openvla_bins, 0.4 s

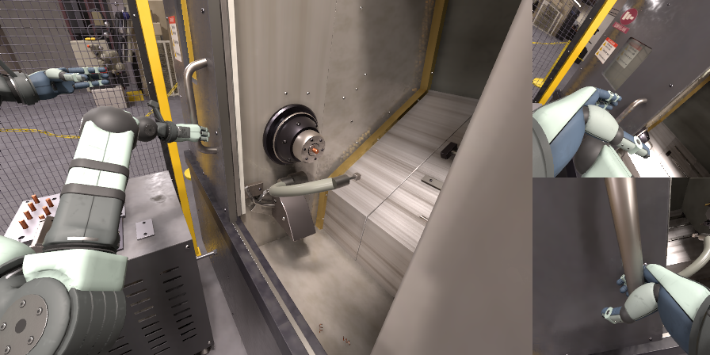R -240 -153 869, 1 -2 100, 100 -1 -1, 43, tips 13 11 105, 17 70 106, 3 63 106, -10 64 102. L -396 -235 573, 99 -12 11, 15 48 -86, 81, tips 13 10 103, 18 -89 104, 3 -89 105, -11 -90 102. Camera 1513, 0 -86 -51

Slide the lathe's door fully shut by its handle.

128 128 128 128 128 128 93 128 132 128 128 123 128 128 122 128 128 123 128 128 128 128 128 128 128 255 128 128 128 128 128 128 128 128 128 128 128 128
